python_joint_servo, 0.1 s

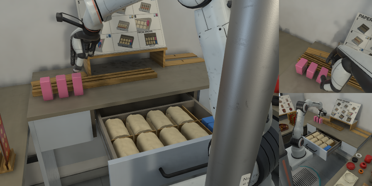R joints -21 17 91 -10 34 18, 715 287 256, 5 29 -96, 100 -1 5, 35, tips 19 27 164, 21 106 167, 9 62 104, -14 57 91, -31 56 82. Torso joints 390. Base. Camera -231 335 583, 85 -30 -44, -34 -94 -1
arm.servo_j([-0.358, 0.297, 1.585, -0.167, 0.594, 0.316])
arm.gripper.move(0.035)
arm.move_thumb(0.019, 0.027, 0.164)
arm.move_index(0.021, 0.106, 0.167)
arm.move_middle(0.009, 0.062, 0.104)
arm.move_ring(-0.014, 0.057, 0.091)
arm.move_little(-0.031, 0.056, 0.082)
torso.move(0.390)
base.move(0.000, 0.000, 0.000)

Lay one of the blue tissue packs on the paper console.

arm.gripper.move(0.034)
arm.move_thumb(0.023, 0.029, 0.160)
arm.move_index(0.022, 0.104, 0.162)
arm.move_middle(0.009, 0.062, 0.105)
arm.move_ring(-0.014, 0.057, 0.094)
arm.move_little(-0.030, 0.055, 0.084)
